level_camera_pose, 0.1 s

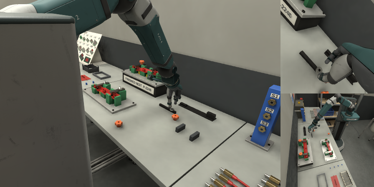R 175 411 787, 0 100 0, 65 0 76, 20, tips 15 22 124, 16 71 125, 6 43 74. Base. Camera 445, 1 42 91, 100 -3 0
R544603447500600500565500576020t500500500i500500500m500500500 B500500500

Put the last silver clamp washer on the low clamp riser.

R544604446500600500565500576020m500501500
